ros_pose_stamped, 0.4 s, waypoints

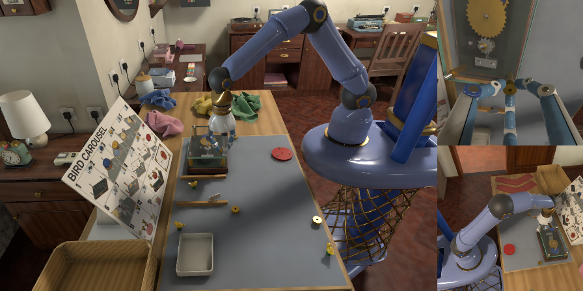R 543 117 104, 0 0 -100, -94 35 0, 19, tips 0 -17 146, 15 9 146, -16 9 146. Base. Camera 556 849 648, 0 -81 -58, -100 2 -3
pose: {position: {x: 0.5430, y: 0.1167, z: 0.1039}, orientation: {x: 0.569, y: -0.823, z: 0.001, w: 0.001}}
gripper: {position: 0.0186}
thumb: {thumb_x: 0.0000, thumb_y: -0.0166, thumb_z: 0.1464}
index: {index_x: 0.0149, index_y: 0.0086, index_z: 0.1464}
middle: {middle_x: -0.0159, middle_y: 0.0087, middle_z: 0.1462}
base: {forward: 0.0000, left: 0.0000, turn_left: 0.000}

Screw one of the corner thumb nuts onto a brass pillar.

pose: {position: {x: 0.5410, y: 0.1168, z: 0.1019}, orientation: {x: 0.398, y: -0.917, z: 0.000, w: 0.001}}
gripper: {position: 0.0041}
thumb: {thumb_x: 0.0000, thumb_y: -0.0062, thumb_z: 0.1410}
index: {index_x: 0.0010, index_y: 0.0006, index_z: 0.1393}
middle: {middle_x: -0.0019, middle_y: 0.0002, middle_z: 0.1383}
base: {forward: 0.0000, left: -0.0004, turn_left: 0.000}
